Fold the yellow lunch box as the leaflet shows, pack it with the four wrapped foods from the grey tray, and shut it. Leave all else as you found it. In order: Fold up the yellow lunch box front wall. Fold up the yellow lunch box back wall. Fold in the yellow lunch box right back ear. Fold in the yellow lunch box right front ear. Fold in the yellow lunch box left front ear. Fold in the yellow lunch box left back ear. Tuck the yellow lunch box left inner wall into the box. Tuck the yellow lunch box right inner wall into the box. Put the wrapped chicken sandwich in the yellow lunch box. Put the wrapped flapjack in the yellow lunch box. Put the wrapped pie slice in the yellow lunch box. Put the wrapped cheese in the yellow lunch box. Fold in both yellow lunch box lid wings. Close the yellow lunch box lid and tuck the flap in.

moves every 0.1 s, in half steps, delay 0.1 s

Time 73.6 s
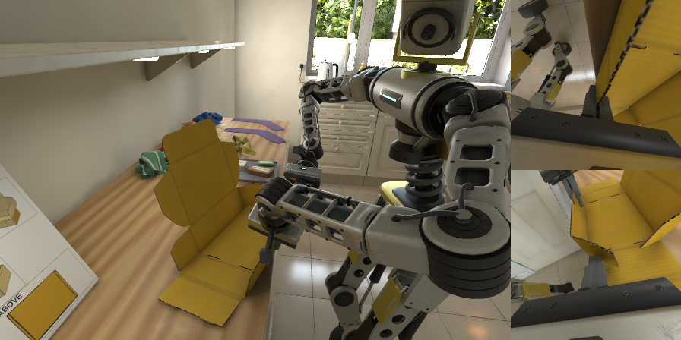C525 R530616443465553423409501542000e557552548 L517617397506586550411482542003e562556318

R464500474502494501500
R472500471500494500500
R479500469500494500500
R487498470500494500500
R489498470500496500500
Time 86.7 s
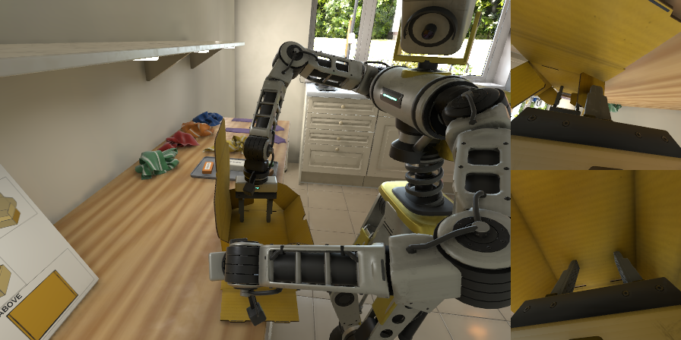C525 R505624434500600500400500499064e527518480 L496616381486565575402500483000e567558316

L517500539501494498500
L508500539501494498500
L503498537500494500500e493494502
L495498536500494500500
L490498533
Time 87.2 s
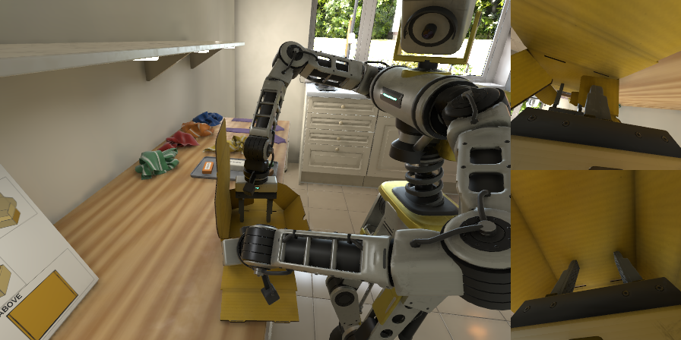C525 R505624434500600500400500499064e527518480 L497615391482565574403500477000e567557316

L487500531500496500500
L486500528500496500500
L490500518
L495500506500498500500
hold
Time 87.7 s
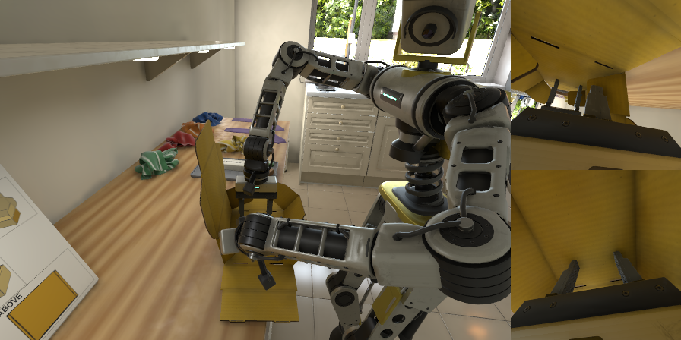C525 R505624434500600500400500499064e527518480 L495615396481565574403500475000e564558318

hold
hold
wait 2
L498504499
hold
hold
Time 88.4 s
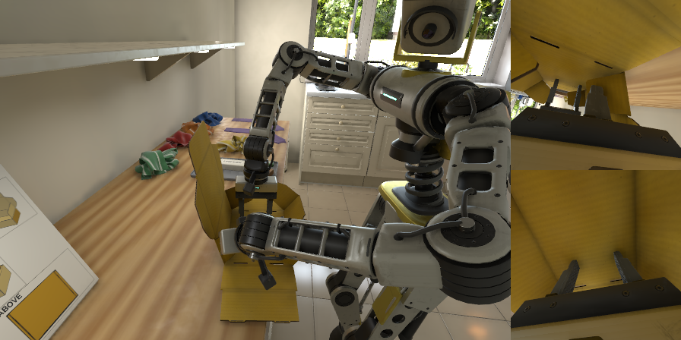C525 R505624434500600500400500499064e527518480 L495615396480565574403500474000e564558318

hold
L510494477500504500500
L521486452500506500500
L528482440500506500500
L531484443501506498500
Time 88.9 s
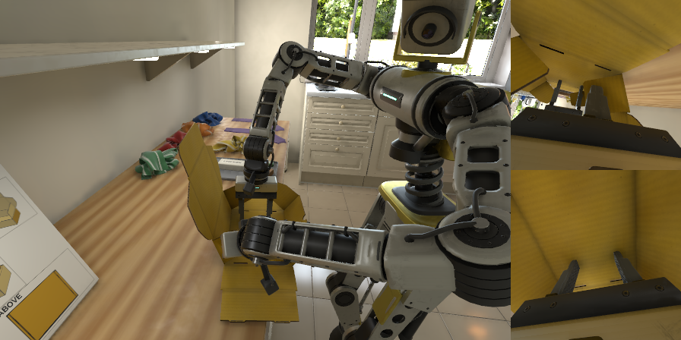C525 R505624434500600500400500499064e527518480 L498613389482565574403500477000e569556314

L529484443501506498500
L526484446500508503514
L522482450501510514506
L517480456503510524500
L513482458505510531506
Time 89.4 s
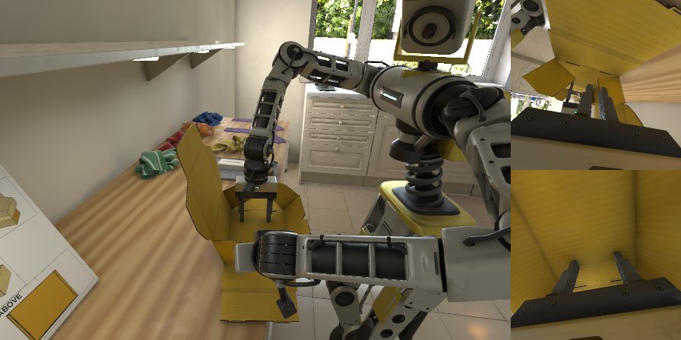C525 R505624434500600500400500499064e527518480 L506607373482562576402490485002e580550308

L513486458505510531500
L514490459505512531500
L514494459504512532504
L516500461505510534500
L519502463506510532500
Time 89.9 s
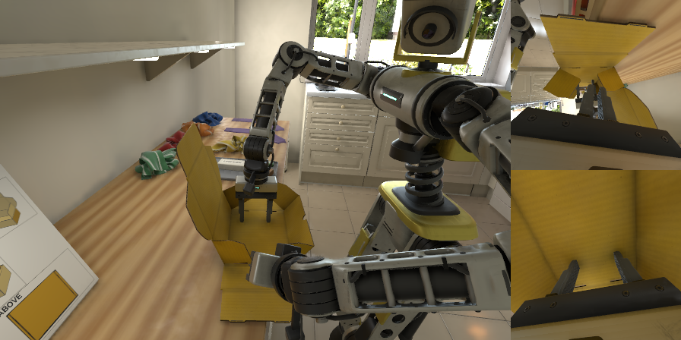C525 R505624434500600500400500499064e527518480 L510604363473553581407464492009e590545305

L522506466505512531500
L522508469505512531505
L517508475503510527500
L513508479503508521500e513514501
L510510482503506518500e517526502
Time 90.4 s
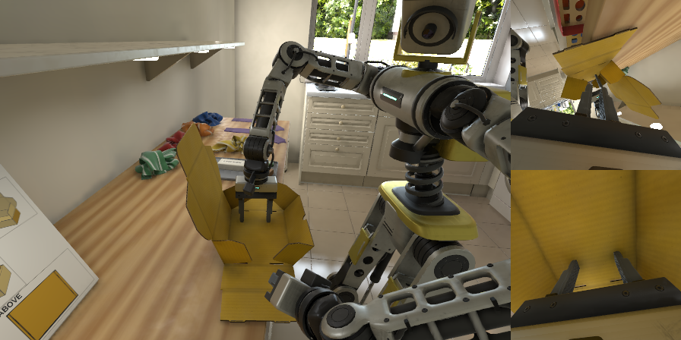C525 R505624434500600500400500499064e527518480 L515606355468541586420441499014e594545305

L513514479503506521500e519532503
L515514476503510527500
L517518475503510530504
L515520476505510531500e517554514
L514522478505510531505
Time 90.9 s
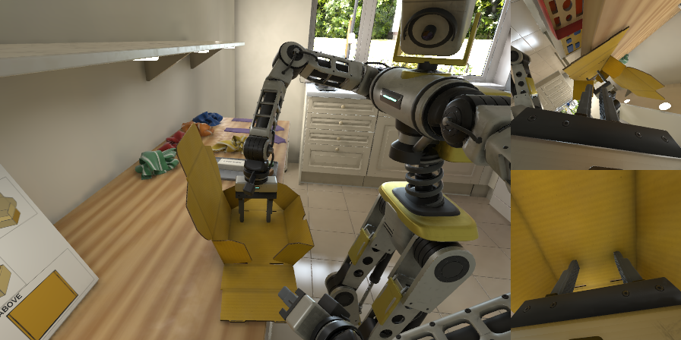C525 R505624434500600500400500499064e527518480 L520610348467529590438421502018e598555307

L510522482505512531500e509564523
L508522488505512531500
L509526492505510531500e499568531
L505528494504510532505
L503530497505510531500e481564540
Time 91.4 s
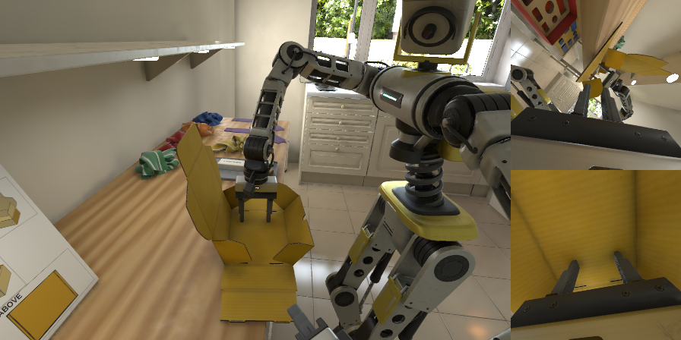C525 R505624434500600500400500499064e527518480 L523616344469515594465406503026e598572314

L500528500505510531500
L499528504505512531500
L493526508504512532504
L491526511504510532500
L494520510503508524500
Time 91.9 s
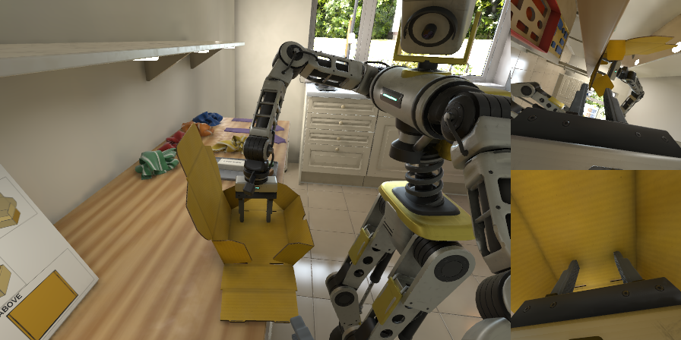C525 R505624434500600500400500499064e527518480 L522623346476502597495400501030e587584324

L495510506
hold
L498502499500500500500
hold
hold
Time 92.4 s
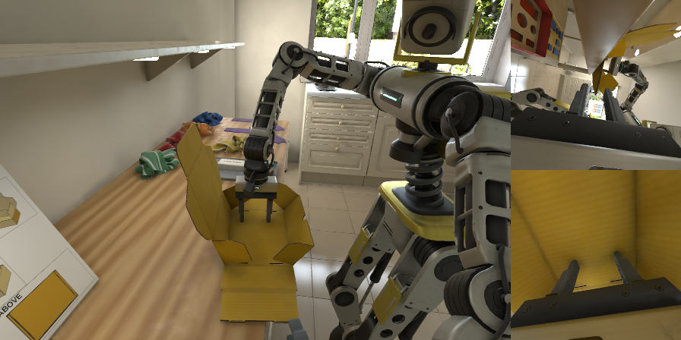C525 R505624434500600500400500499064e527518480 L522625346478500598500400500030e584585326

L494502522500500500497
L489502543501500498494
L488500553
L488498550
L494500532
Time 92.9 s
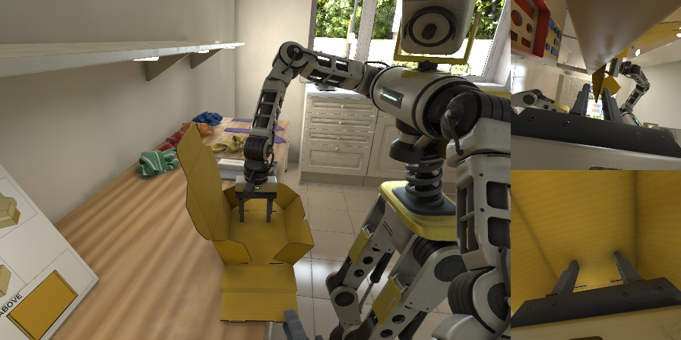C525 R505624434500600500400500499064e527518480 L520625355478500598500400500024e588587327

hold
hold
L498500499500500500476
hold
hold
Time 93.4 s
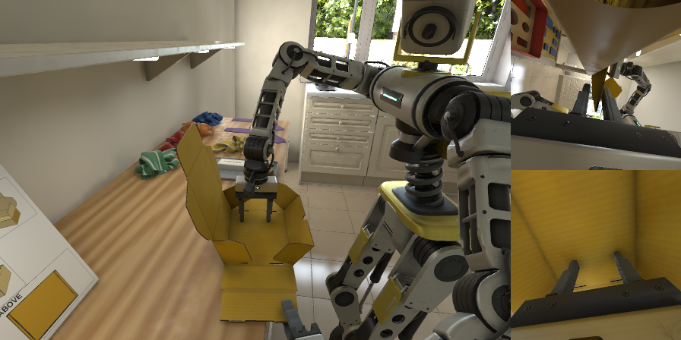C525 R505624434500600500400500499064e527518480 L520624358478500598500400500003e589587327

hold
R502516501
hold
R502514501
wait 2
L497488500483498498500
L496474499467498498500
L495464503462500498500
L496462505462500498500
